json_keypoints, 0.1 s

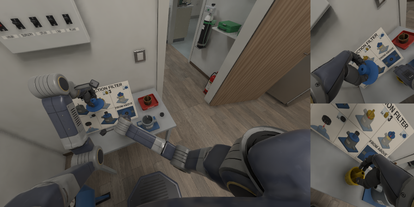R 477 97 89, 0 0 -100, 99 14 0, 27, tips 15 26 124, 24 68 125, 6 68 125, -10 40 66, -21 39 59. L 523 201 331, 0 0 -100, -100 0 0, 26, tips 15 -25 124, 24 -66 126, 6 -66 126, -10 -43 56, -22 -42 51. Base. Camera 108 -18 750, 61 -16 -78, -25 -97 0
{"right": {"points": [476.9, 97.1, 208.9, 453.7, 93.6, 88.9, 500.6, 100.2, 89.0], "thumb": [15.5, 25.8, 124.4], "index": [23.8, 68.1, 125.5], "middle": [6.3, 68.4, 125.1], "ring": [-10.0, 40.1, 66.4], "little": [-21.1, 38.9, 59.4]}, "left": {"points": [523.4, 200.7, 451.4, 500.2, 200.7, 331.5, 546.2, 200.7, 331.4], "thumb": [15.0, -25.1, 124.3], "index": [24.4, -66.4, 125.8], "middle": [6.5, -65.8, 125.6], "ring": [-10.1, -42.8, 55.9], "little": [-22.0, -41.9, 50.5]}, "base": [0.0, 0.0, 0.000]}

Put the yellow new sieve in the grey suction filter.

{"right": {"points": [476.7, 97.2, 206.9, 456.1, 93.9, 86.9, 497.5, 99.7, 87.0], "thumb": [15.5, 30.9, 123.4], "index": [23.8, 65.1, 124.5], "middle": [6.3, 65.4, 124.1], "ring": [-10.0, 40.1, 65.4], "little": [-21.1, 38.9, 58.4]}, "left": {"points": [523.3, 200.7, 451.6, 507.2, 200.7, 331.7, 538.7, 200.7, 331.6], "thumb": [17.3, -40.3, 120.3], "index": [22.4, -55.5, 122.8], "middle": [6.4, -60.0, 123.1], "ring": [-10.2, -43.0, 55.8], "little": [-21.7, -41.9, 50.4]}, "base": [0.1, -0.1, 0.000]}
